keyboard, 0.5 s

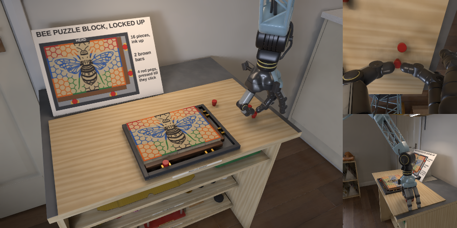R 304 557 731, 4 100 2, 91 -4 40, 10, tips 0 -23 159, 30 95 176, 0 11 162, -30 94 176. Camera 591, 1 62 79, 100 -1 0

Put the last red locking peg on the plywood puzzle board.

> a2 r20 s3 z14 thumb 0 -5 -1 index 0 17 -9 middle 0 11 -3 ring 0 20 -11
